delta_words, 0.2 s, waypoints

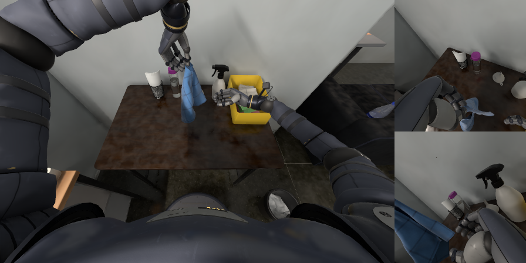R 98 446 459, -94 21 -26, -27 0 96, 32, tips 15 23 124, 21 71 126, 4 70 125, -13 71 122, -27 73 109. L -38 256 445, 39 92 6, 78 -30 -54, 0, tips 16 -43 122, 20 -57 125, 4 -55 124, -13 -52 121, -27 -54 109. Base. Head 0 57. Camera 1301, 0 84 54, 100 0 0

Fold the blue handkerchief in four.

R left 7 up 3 away 18 ccw 2 close 1t500500500i500500499m500500500r500500500l500500500 L right 0 tipaway 0t501493497i500507497m500500500r500499500l500499500 B500500500
